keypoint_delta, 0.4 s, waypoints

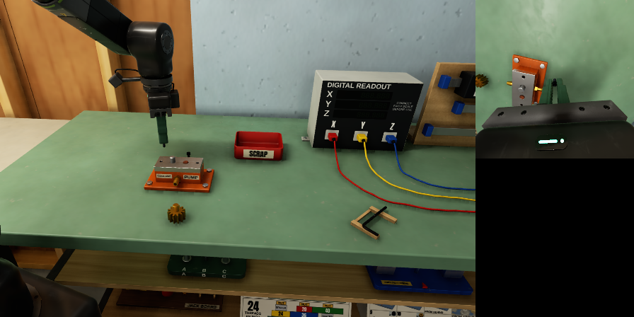R -177 334 694, 0 100 0, -26 0 96, 9. Camera 415, 1 49 87, 100 -2 0

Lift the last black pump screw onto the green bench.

R498527527496501505506501498
